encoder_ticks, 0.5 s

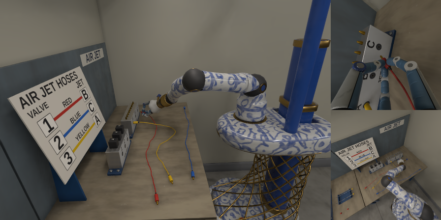R joints -29 74 -62 112 -18 -40 -104, 649 -234 66, 75 -42 -52, -46 25 -85, 8, tips 0 -10 144, 12 3 145, -13 4 145. Torso joints 507. Base. Camera 448 884 572, 5 -91 -41, -100 -3 -6
1718,2887,1348,3318,1840,1592,862,8,0,-10,144,12,3,145,-13,4,145,507,0,0,2048

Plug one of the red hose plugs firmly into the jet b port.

1780,2832,1328,3341,1622,1383,807,0,0,-9,142,1,1,140,-2,2,140,507,0,0,2048
